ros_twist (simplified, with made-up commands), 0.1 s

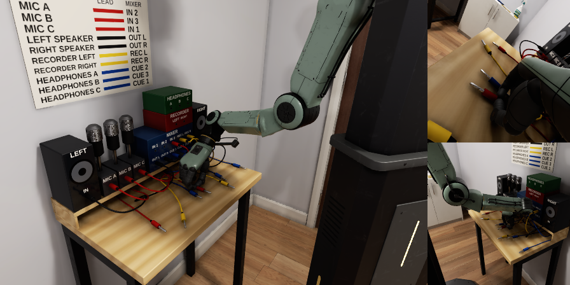R 360 301 0, -8 11 -99, -59 80 14, 0, tips 22 45 128, 25 64 130, 8 52 81, -13 49 72. Base. Camera -464 469 539, 88 -25 -39, -27 -96 2

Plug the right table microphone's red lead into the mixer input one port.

twist: {linear: {x: -0.002, y: -0.003, z: 0.016}, angular: {x: 0.00, y: 0.00, z: 0.00}}
gripper: {position: 0.000}
thumb: {thumb_x: 0.000, thumb_y: 0.000, thumb_z: 0.000}
index: {index_x: 0.000, index_y: 0.000, index_z: 0.000}
middle: {middle_x: 0.000, middle_y: 0.005, middle_z: -0.013}
ring: {ring_x: 0.000, ring_y: 0.000, ring_z: 0.000}
cmd_vel: {linear: {x: 0.000, y: 0.000}, angular: {z: 0.00}}
